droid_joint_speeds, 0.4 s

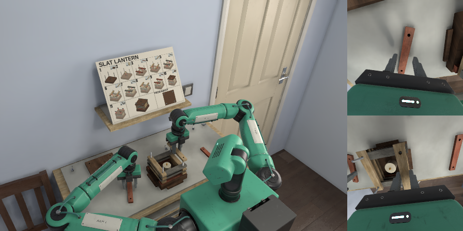R joints 109 28 -87 109 -70 96 -97, 484 -55 158, 0 0 -100, 0 -100 0, 23. L joints 92 52 -84 121 95 -96 47, 483 218 48, 0 0 -100, -38 -93 0, 44. Torso joints 533. Base. Camera -385 572 1139, 67 -46 -58, -54 -84 4

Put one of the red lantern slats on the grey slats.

[-0.09, 0.02, -0.05, 0.07, -0.10, -0.07, 0.02, 1.00, -0.08, 0.01, -0.04, 0.02, -0.09, 0.06, 0.00, 0.60, 0.000, 0.000, 0.000, 0.000]
